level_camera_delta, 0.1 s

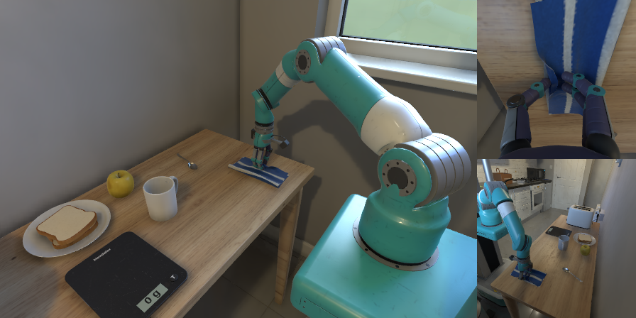R 79 545 830, 0 100 0, -59 0 -81, 15, tips 0 -16 122, 10 14 123, -10 14 123. Camera 564, 0 54 84, 100 0 0

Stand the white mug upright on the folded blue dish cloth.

R514500519500500500506t500498500i500504500m500503500
